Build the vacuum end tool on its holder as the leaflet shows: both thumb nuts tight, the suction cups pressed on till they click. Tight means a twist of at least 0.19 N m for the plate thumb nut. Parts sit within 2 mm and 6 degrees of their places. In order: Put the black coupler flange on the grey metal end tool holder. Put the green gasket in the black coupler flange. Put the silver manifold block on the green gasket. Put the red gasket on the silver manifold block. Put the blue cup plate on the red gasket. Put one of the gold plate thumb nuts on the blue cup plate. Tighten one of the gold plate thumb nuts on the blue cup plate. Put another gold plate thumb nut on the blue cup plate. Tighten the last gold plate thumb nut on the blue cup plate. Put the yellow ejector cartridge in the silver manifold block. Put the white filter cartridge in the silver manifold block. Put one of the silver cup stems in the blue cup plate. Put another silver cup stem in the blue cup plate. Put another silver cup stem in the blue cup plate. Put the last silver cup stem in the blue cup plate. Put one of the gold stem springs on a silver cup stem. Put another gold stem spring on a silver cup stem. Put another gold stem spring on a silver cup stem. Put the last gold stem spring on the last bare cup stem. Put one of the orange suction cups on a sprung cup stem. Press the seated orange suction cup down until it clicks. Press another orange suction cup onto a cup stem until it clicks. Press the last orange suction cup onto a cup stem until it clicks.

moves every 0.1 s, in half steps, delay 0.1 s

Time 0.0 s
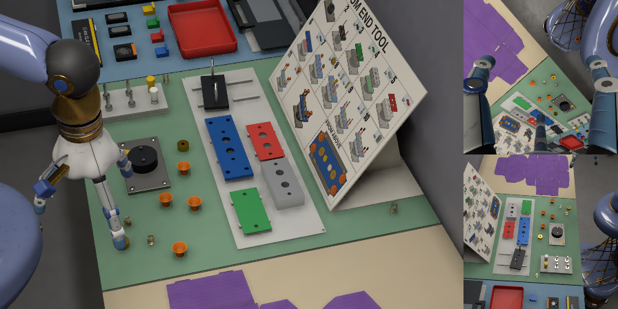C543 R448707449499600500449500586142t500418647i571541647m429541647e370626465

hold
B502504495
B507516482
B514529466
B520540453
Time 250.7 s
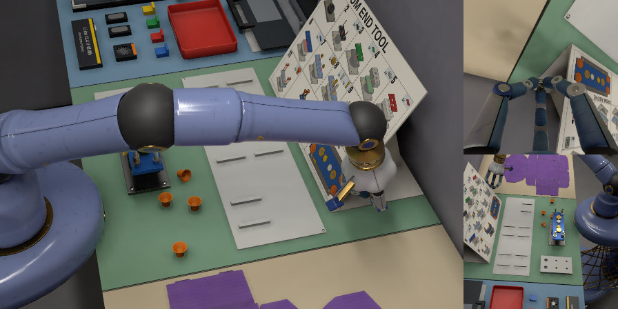C543 R557747491522592532472475593009t500488646i511506647m489506646e466667454

R395474499496500504500
R397474512493498507500
R399476521491498510500
R401476528491500510500
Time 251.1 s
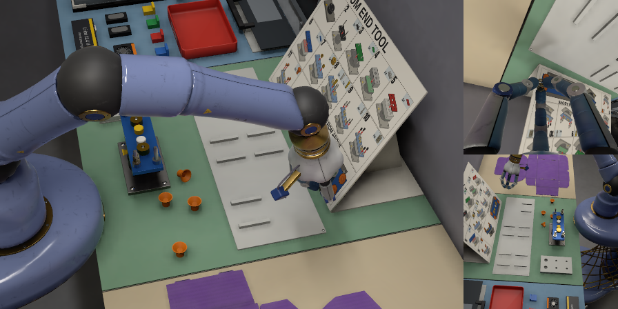C543 R534741493519594527473478594009t500488646i511506647m489506646e451649453

R401478534491500510500
R402480535488498510500
R406480541488498510500
R407478542491500510500
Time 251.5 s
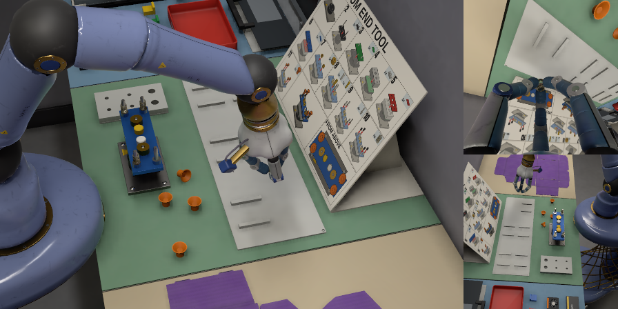C543 R512737501513597519474485595009t500488646i511506647m489506646e437637463

R406478541491500510500
R404476540488498510500
R407476539488498510500
R407476537491500510500
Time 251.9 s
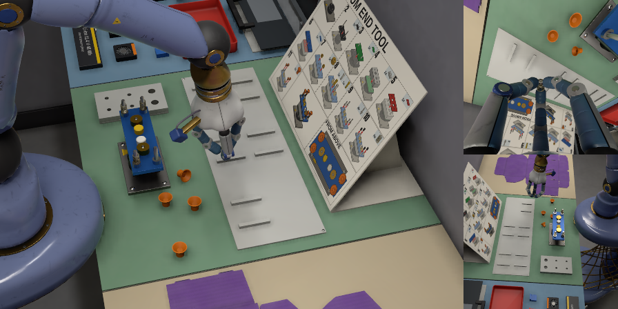C543 R493733508508599511474491596009t500488646i511506647m489506646e425630472

R405478535491500510500
R405484532489500509500
R413496526491498510500
R427510520492498509500i496497498m503498499
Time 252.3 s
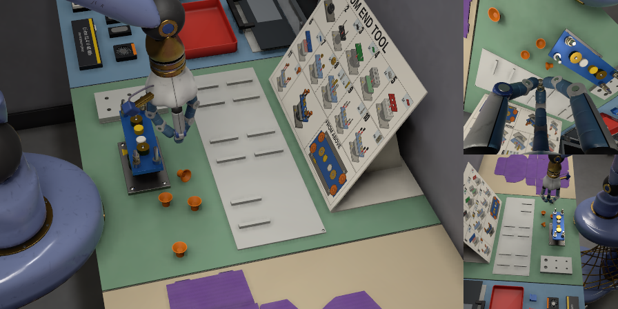C543 R472729515503600503475498597009t500488646i511506647m489506646e406626487

R458526510
R483532504
R497520500
hold
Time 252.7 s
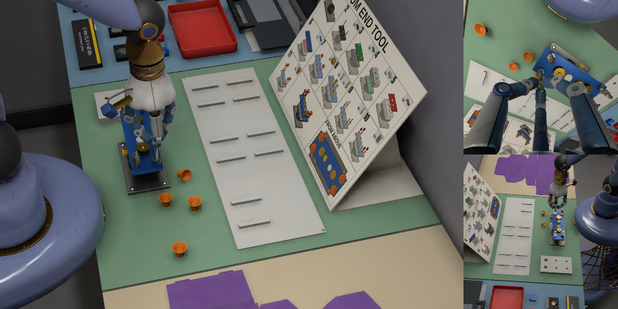C543 R464735516500600500475500597009t500488646i511505647m489506647e401626491

hold
hold
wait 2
R499504499
R497506497
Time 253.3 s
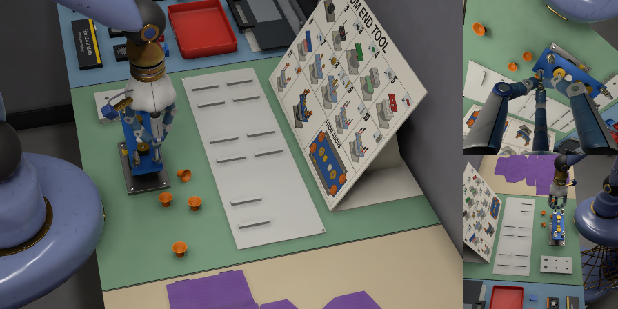C543 R464735517500600500475500597009t500488646i511505647m489506647e402626490

R497508497
R499510499
Ri496498498m504497498
hold
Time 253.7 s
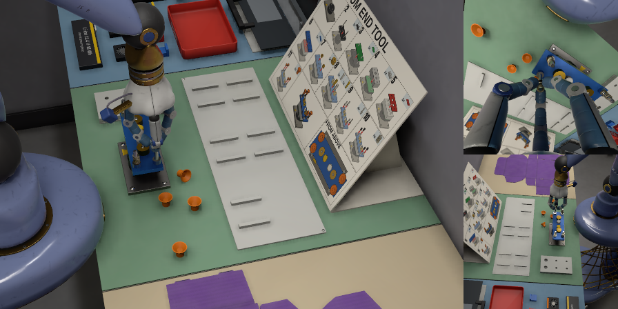C543 R464737516500600500474500597009t500488646i511505646m489506647e403626490

R500500500i496499498
hold
hold
R500494500
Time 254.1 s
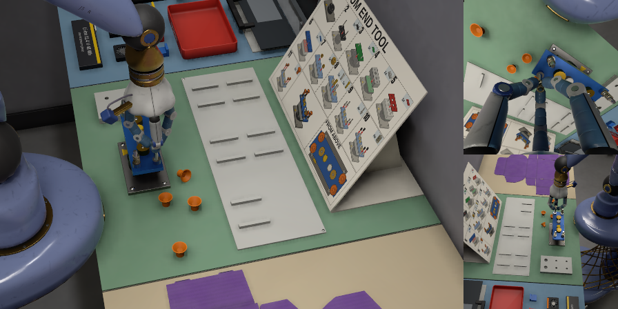C543 R464737516500600500475500597009t500488646i510505646m488506647e404626489

R500490500
R503494500499500501500
hold
R500506500
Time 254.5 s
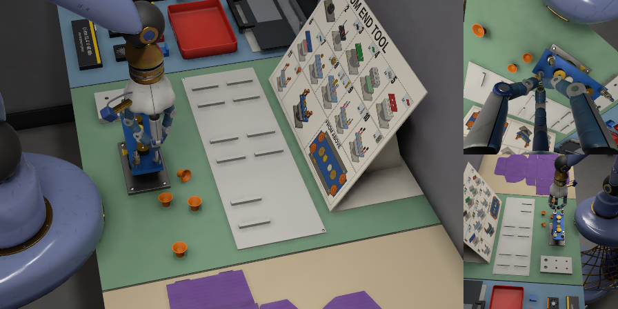C543 R464736516499600500475500597009t500488646i510505646m488506647e404626489

R497510500
R500508500
hold
hold
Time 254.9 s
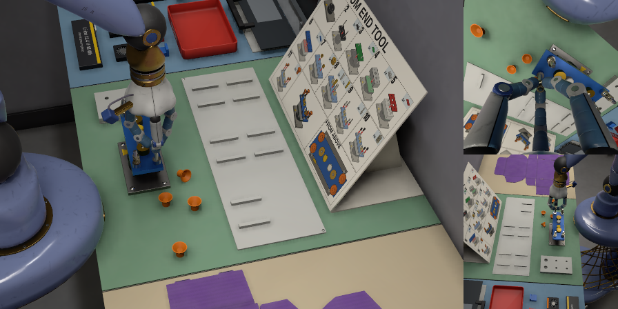C543 R464737516499600500475500597009t500488646i510505646m488506647e405626488

hold
R500512500
R500524503
R500530503
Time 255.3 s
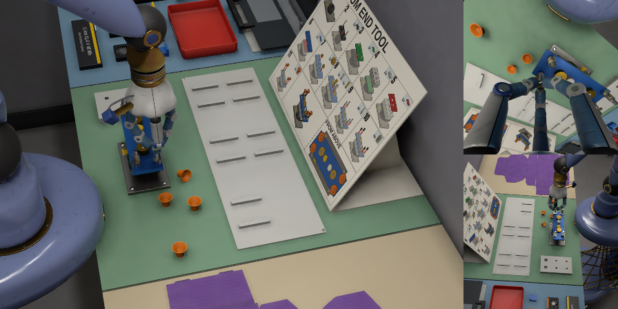C543 R464738516499600500475500597009t500488646i510505646m488506647e407626487

R499530501t500502499i498500499m503498498e543506468
R499516499t500501500i499500500m501499500e523504481
Rt500499500i501500500m499500500
R499498501t500498500i501501500m499501500
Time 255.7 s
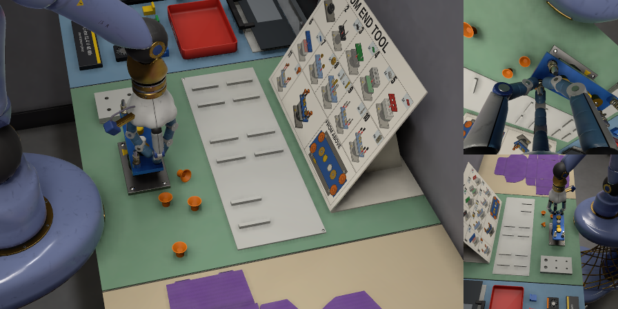C543 R464744516499600500475500597010t500487647i511506647m488506647e415627481

Rt500498500i502501500m498501500
Rt500497500i502502500m498502500
Rt500496500i504502500m496502500
hold
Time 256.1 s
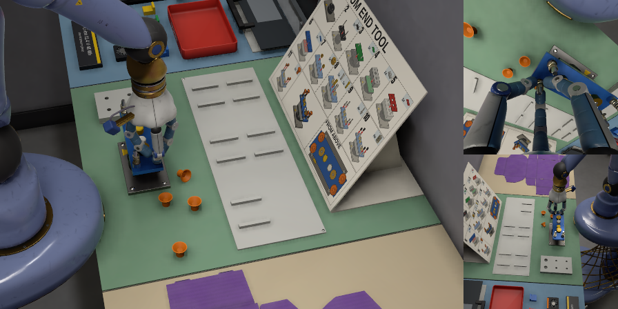C543 R464744517499600500475500597015t500484647i513507646m486508647e414627482

Ri503502500m498501500
R501494499
R501476499
R500462500500504500500
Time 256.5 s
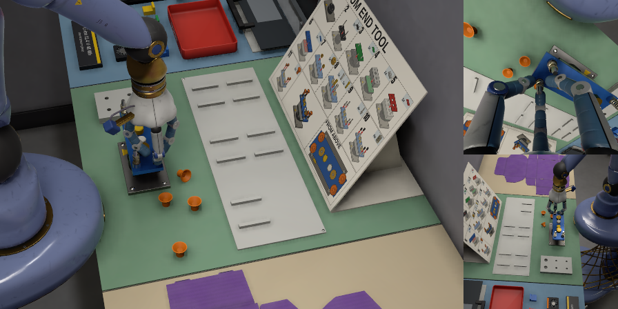C543 R464743517499600500475500597020t500482647i516508646m484509647e414627482

R500470503500512500500
R504484504501522501500
R507490507500530503500
R509490511499534501500
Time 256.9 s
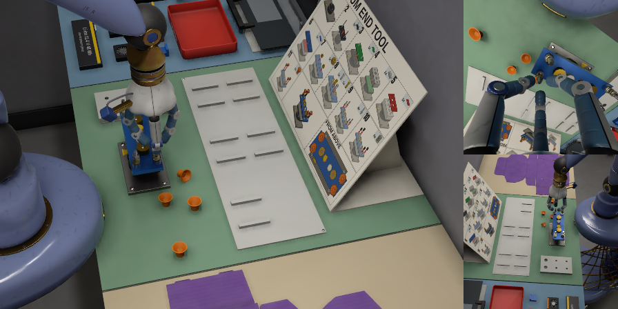C543 R464737517499600500484499599021t500482647i516509646m484509647e406626488

R510492512499536501500
R509494511500536500500t500497500i503502500m498502500
R510496509500536500500
R510498512499536501500t500497500
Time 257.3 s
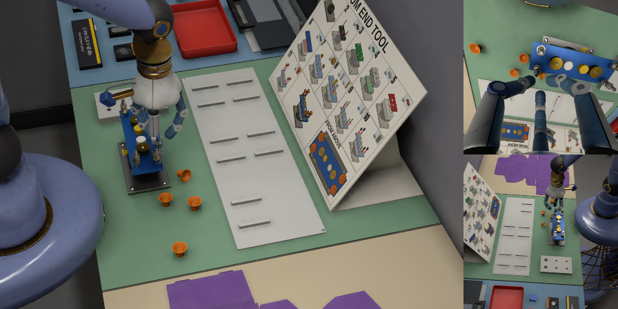C543 R467735520498600500515500599023t500480647i517510646m483509647e412626484

R512498511499534501500
R512498511500534500500
R509500511500536500500
R510502509499536501500
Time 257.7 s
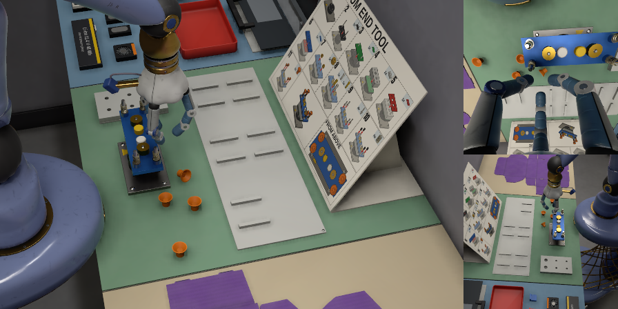C543 R469735522497600500538501592027t500478647i519511646m482511647e416627481

R510506509499536501500
R509510508500534500500
R506510508500536500500
R505510507499536501500
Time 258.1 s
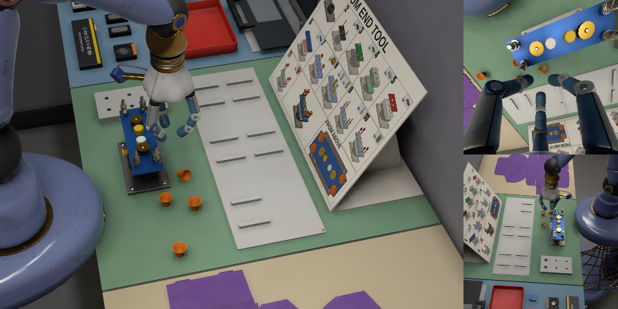C543 R471737524496600500565502576027t500478647i519511647m482511647e423629480

R506512505499534501500
R506514503499534499500
R503514503499536499500e518506498
R502514504499536501500e518506498
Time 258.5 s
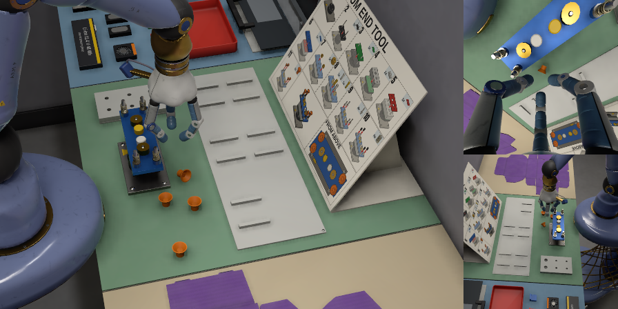C543 R472739525496600500581504558027t500478647i519511647m482511647e426630480

R503516503499536501500e516506504
R503516503497534500500
R503514503497534500500
R503514503499536499500
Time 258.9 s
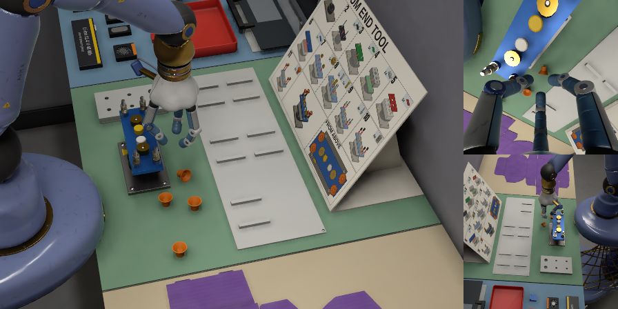C543 R473743526495600499594505534027t500478647i519511647m482511647e430631481

R503514503499536499500
R501514501499536501500
R501514501499536501500
R501514501497534500500
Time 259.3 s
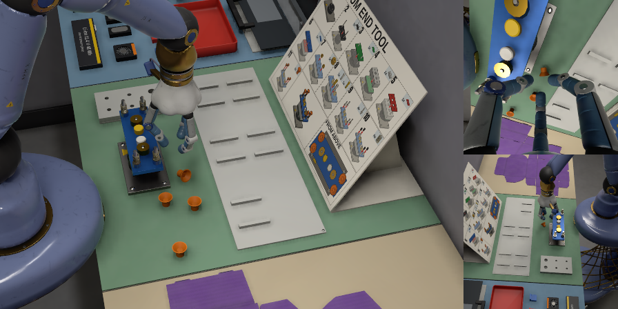C543 R474746526494600499600506503027t500478647i519511647m482511647e433632483

R500516503497534500500
R501516501497536500500
R500514500497536500500
R500514503497534500500
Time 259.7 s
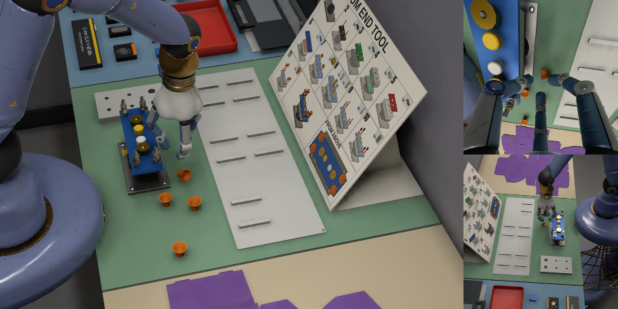C543 R474750526493600499597506475027t500478647i519511647m482511647e435633485

R501514501497534500500
R501516499497536500500
R500516500497536500500
R500516500497534500500
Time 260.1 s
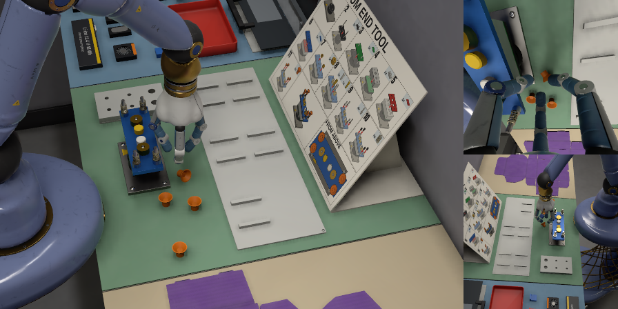C543 R474753527493600498588506453027t500478647i519511647m482511647e437634486

R501516499499528499500
R500516500499524499500
R500518500497520500500e514508502
R501516501499516501500
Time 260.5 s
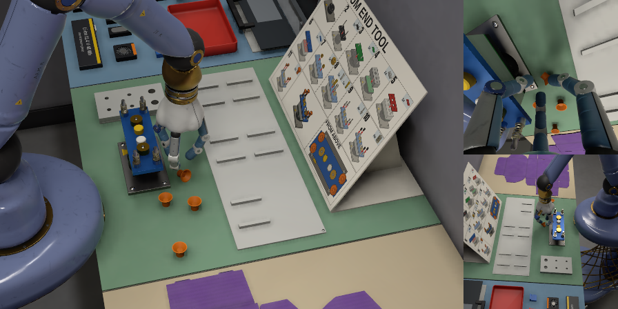C543 R474757527492600498573504432027t500478647i519511647m482511647e440636488

R501508501500510500500
hold
R499500499
hold
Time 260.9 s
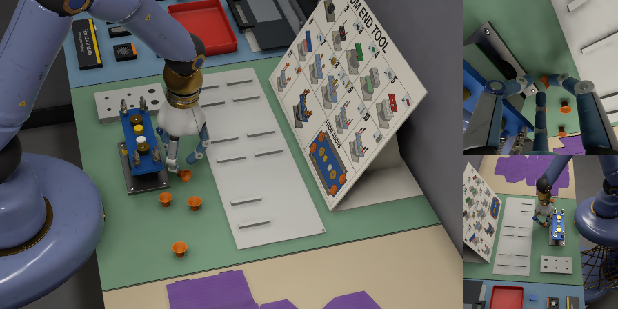C543 R474759527492600498569504428027t500478647i519511647m482511647e441637489

R500500500
hold
R500506500
R499514499
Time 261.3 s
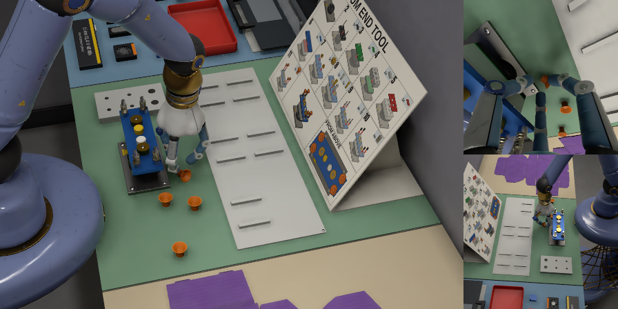C543 R474760527492600498569504428027t500478647i519511647m482511647e441637489

R499520499499498501500
R499520499
R500518500
R500516500
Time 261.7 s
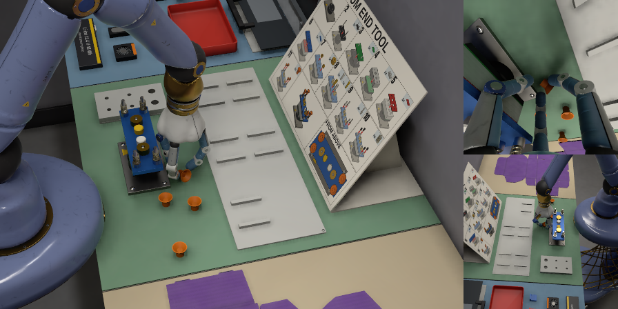C543 R474764526491600497570504428027t500478647i519511647m482511647e445639490

R501512499
hold
hold
Rt500503500i497499500m504498499
Rt500509500i492496500m505497499
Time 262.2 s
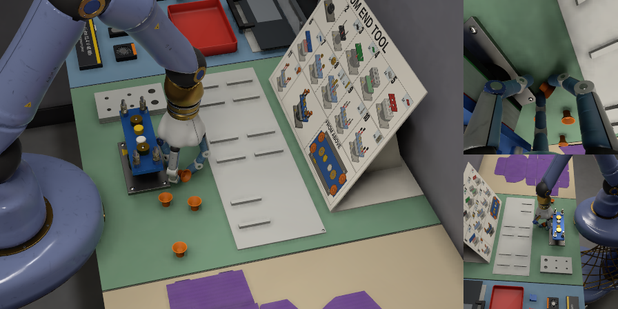C543 R474766526491600497570504428027t500478647i519511646m482511647e446640490

Rt500510500i491495500m505497500
Rt500505500i496497500m504498500
Rt500502500m501500500
Rt500502498i495498497m505498497
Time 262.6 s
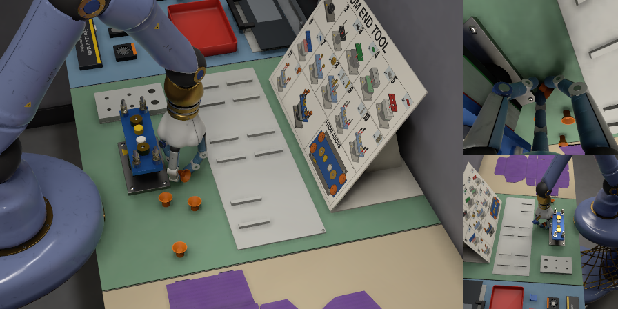C543 R474766526491600497570504428014t500487647i513507647m485508647e446640490

Rt500503498i494497497m506497497
Rt500504498i493497497m507497497
hold
hold
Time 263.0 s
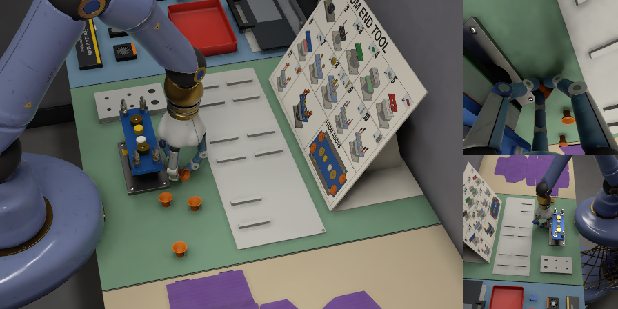C543 R474766526491600497570504428010t500490645i513506646m486506646e446640490

hold
Ri493498497
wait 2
R507500501501496501500
R516500504503490500500
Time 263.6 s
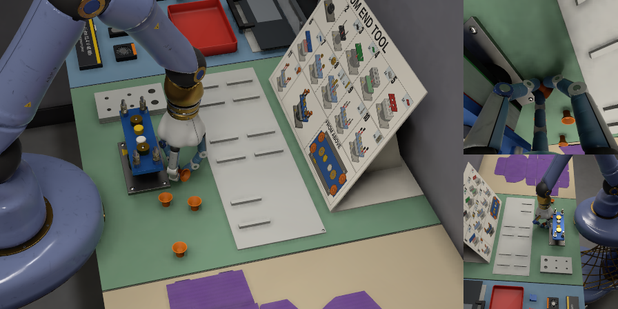C543 R474766526491600498570504429010t500490645i513506646m487506646e446640490

R516500504503484497500
R514500502503478494500
R513500501504474493500
R511500502504472493500
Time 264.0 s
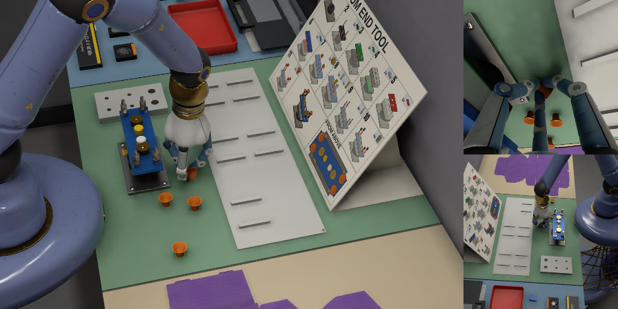C543 R478766527495600499581504442010t500490645i513506646m487506646e447640489

R511500502502470491500
R509500502502472491500t500501500i495499498m505499498
R504500501503482494500i498500499m502500499
Rt500499500i501500500m499500500
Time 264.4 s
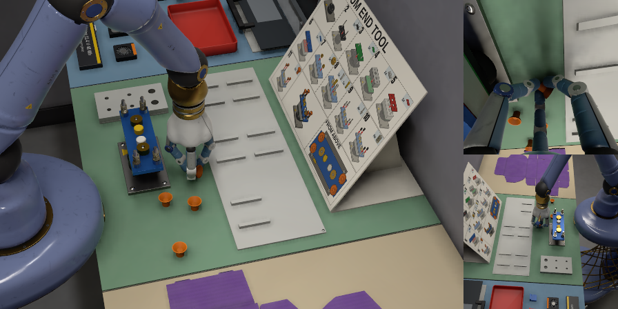C543 R480766528500600500591500458010t500490645i513506646m486506646e446640489

Rt500498500i501501500m499501500
Rt500497500i502501500m498501500
Rt500497500m498502500
Rt500493500i505503500m495503500
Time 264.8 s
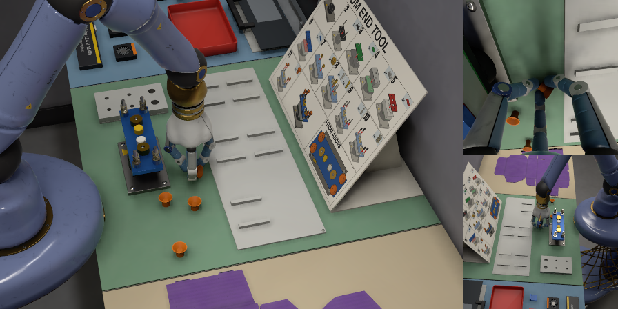C543 R480766528501600501591500459015t500487645i515507647m484507646e446640489

Rt500492501i504504500m496503500
Rt500493501m498503500
hold
hold
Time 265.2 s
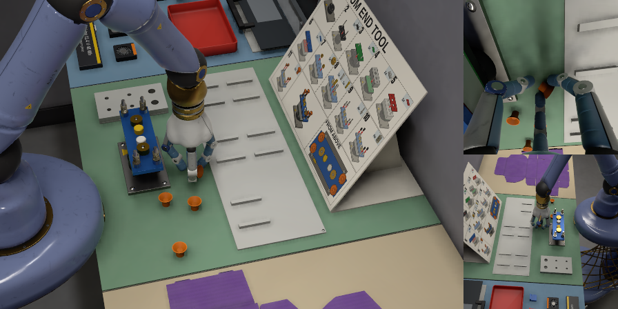C543 R480766528501600501591500458026t500479646i519510647m481510646e446640489

hold
R500488500t500499500
R501476499
R504472498
R508472500
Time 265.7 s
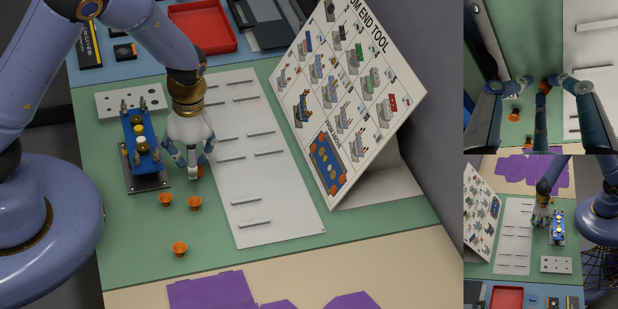C543 R480763528501600501591500459027t500478646i519510647m481511646e444639488

R523476499
R537480498e512506487
R542482498
R538486500500494500500
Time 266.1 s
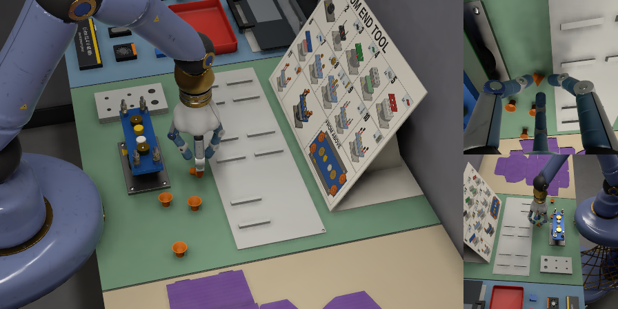C543 R485758527501600501591500458027t500478646i519510647m481511646e444638486

R521492500500456500500
R506498500500418500500
R500500500499402499500
R500500500499398499500e517512470
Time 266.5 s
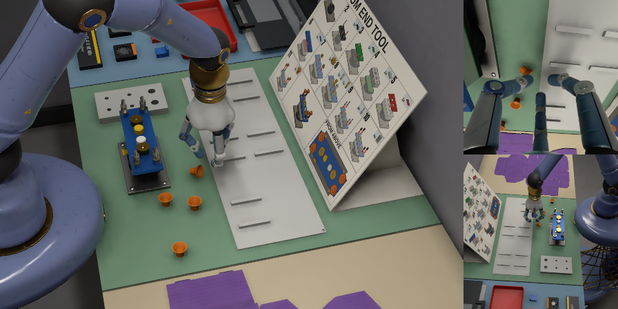C543 R490756527500600501599500490027t500478646i519511647m481511646e447640483

R500500500500398500500
R500500500501400501500
R499500501500398500500
R500500500500398500500
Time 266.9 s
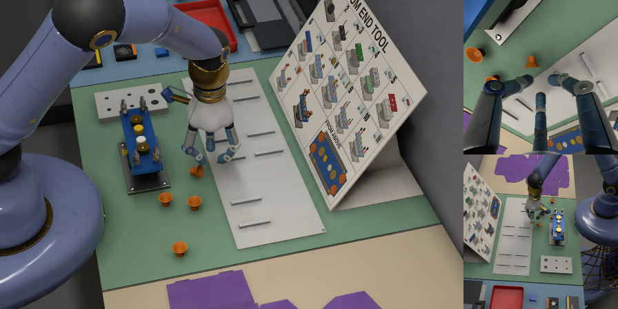C543 R490756528500600501571500571027t500478646i519511647m481511646e452644475

R501500499500400500500e523522466
R501500499500400500500
R500500500500400500500
R500500500500400500500e521530468
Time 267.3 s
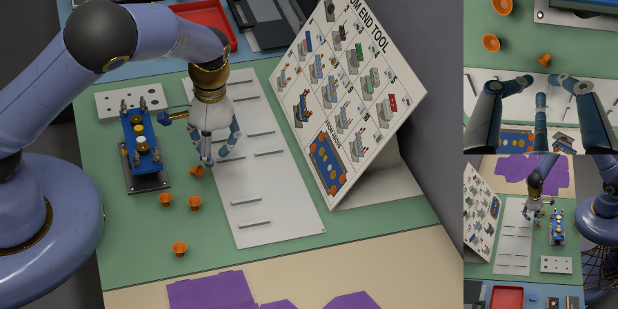C543 R490756528500600501510499600027t500478646i519511647m481511646e455647470

R500500500500398500500
R500500500500398500500
R500500500500400500500
R500500500500406500500e522532474
